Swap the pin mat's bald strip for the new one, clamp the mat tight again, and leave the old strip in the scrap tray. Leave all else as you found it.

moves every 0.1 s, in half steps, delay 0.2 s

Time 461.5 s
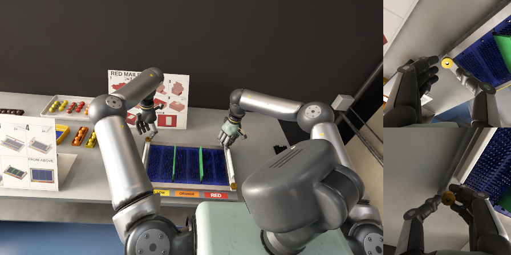C543 R562692429500600493415496447024t500481645i523512646m500522648r477513646e604594373 L465680429500600496571497430035t500527645i523475647m500475647r477475647e451596361

L502530497
L502520497e507510508
L501508498e508504506
Le508502506
Rt500503499i500501500 L502498497
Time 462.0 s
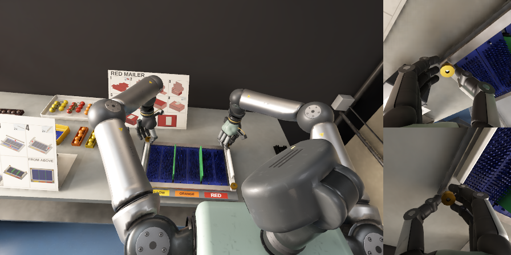C543 R562692429500600493415496447024t500481645i523512646m500522648r477513646e604594373 L465689429500600496571497430032t500526645i523476647m500476647r477476647e450600361

hold
hold
hold
Rt500504499 L502496497500504500500t500497500i500504500m500504500r500504500
Ri500499500 L504498495500508500500t500495500i500505500m500505500r500505500
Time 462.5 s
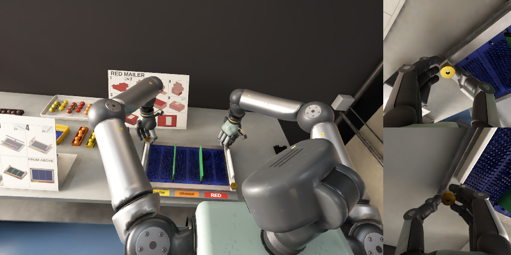C543 R562692429500600493415496447024t500481645i523512646m500522648r477513646e604594373 L465689429500600496571497430032t500526645i523476647m500476647r477476647e450600361

L504498495500510500500i500506500m500505500r500505500
L504498495500510500500t500495500i500505500m500502500r500505500
L504498495500514500500t500494498i500503499m500504499r500503499
L504498495500524497500t500480491i500510496m500513495r500510496
Rt500503499i500501500 L504498495500544497500t500469483i500516493m500521492r500516493
